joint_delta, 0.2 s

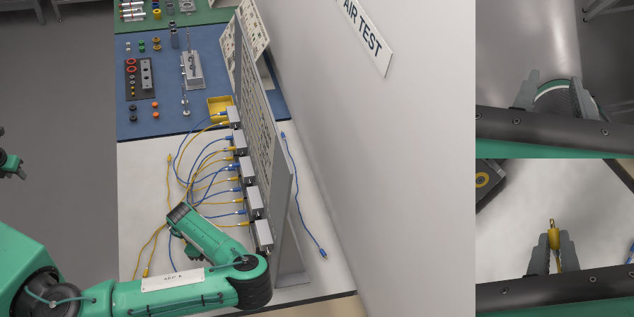R joints 99 55 -125 120 -113 89 -28, 481 -372 71, 5 -47 -88, -99 -12 1, 13. L joints 98 82 -105 143 70 -83 83, 395 347 163, 25 9 -96, 34 -94 1, 40. Torso joints 672. Base. Camera -95 -759 1355, 58 31 -76, 47 -88 0

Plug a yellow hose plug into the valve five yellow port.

R502518503506458479416487 T499 B500500500
